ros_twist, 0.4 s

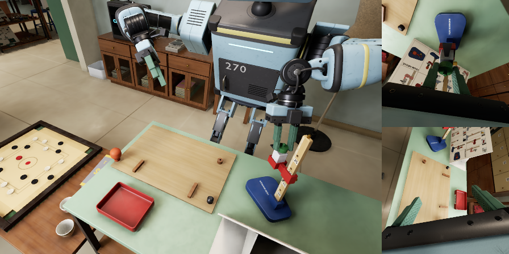R 427 -243 304, 37 66 -66, 73 24 64, 110. L 474 207 226, 37 19 -91, -43 90 1, 29. Base. Camera 986 136 638, -71 -31 -63, -44 90 4

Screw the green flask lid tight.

right_twist: {linear: {x: 0.000, y: 0.000, z: 0.000}, angular: {x: 0.00, y: 0.00, z: 0.00}}
right_gripper: {position: 0.110}
left_twist: {linear: {x: -0.002, y: 0.003, z: 0.001}, angular: {x: 0.04, y: 0.04, z: -1.77}}
left_gripper: {position: 0.027}
cmd_vel: {linear: {x: 0.000, y: 0.000}, angular: {z: 0.000}}
